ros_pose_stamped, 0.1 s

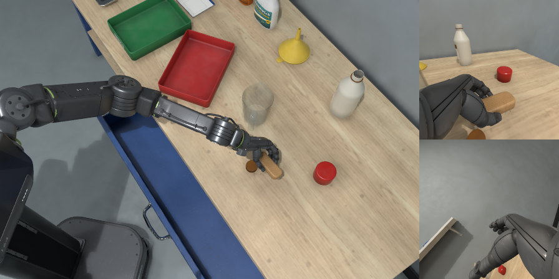R 546 -117 1345, 19 98 11, 98 -19 0, 81, tips 13 -10 103, 18 89 104, 3 89 105, -11 90 102, -24 88 86. L 687 346 969, 44 -45 -78, -70 -72 3, 31, tips 13 -16 105, 17 -60 105, 3 -58 105, -10 -56 102, -23 -72 92. Camera 639 -150 2159, -11 41 -90, 98 20 -3
right_pose: {position: {x: 0.5461, y: -0.1175, z: 1.3446}, orientation: {x: -0.513, y: -0.426, z: -0.575, w: 0.474}}
right_gripper: {position: 0.0806}
right_thumb: {thumb_x: 0.0125, thumb_y: -0.0103, thumb_z: 0.1033}
right_index: {index_x: 0.0178, index_y: 0.0890, index_z: 0.1043}
right_middle: {middle_x: 0.0033, middle_y: 0.0895, middle_z: 0.1053}
right_ring: {ring_x: -0.0106, ring_y: 0.0899, ring_z: 0.1022}
right_little: {little_x: -0.0236, little_y: 0.0879, little_z: 0.0858}
left_pose: {position: {x: 0.6866, y: 0.3463, z: 0.9690}, orientation: {x: 0.876, y: -0.350, z: 0.303, w: 0.136}}
left_gripper: {position: 0.0308}
left_thumb: {thumb_x: 0.0132, thumb_y: -0.0158, thumb_z: 0.1047}
left_index: {index_x: 0.0171, index_y: -0.0599, index_z: 0.1051}
left_middle: {middle_x: 0.0029, middle_y: -0.0585, middle_z: 0.1053}
left_ring: {ring_x: -0.0102, ring_y: -0.0557, ring_z: 0.1023}
left_little: {little_x: -0.0230, little_y: -0.0721, little_z: 0.0918}

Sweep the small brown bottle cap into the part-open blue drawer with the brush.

right_pose: {position: {x: 0.5461, y: -0.1177, z: 1.3446}, orientation: {x: -0.513, y: -0.426, z: -0.576, w: 0.474}}
left_pose: {position: {x: 0.6883, y: 0.3789, z: 0.9588}, orientation: {x: 0.865, y: -0.370, z: 0.302, w: 0.152}}
left_gripper: {position: 0.0160}
left_thumb: {thumb_x: 0.0137, thumb_y: -0.0401, thumb_z: 0.0983}
left_index: {index_x: 0.0169, index_y: -0.0465, index_z: 0.1014}
left_middle: {middle_x: 0.0032, middle_y: -0.0527, middle_z: 0.1038}
left_ring: {ring_x: -0.0104, ring_y: -0.0525, ring_z: 0.1015}
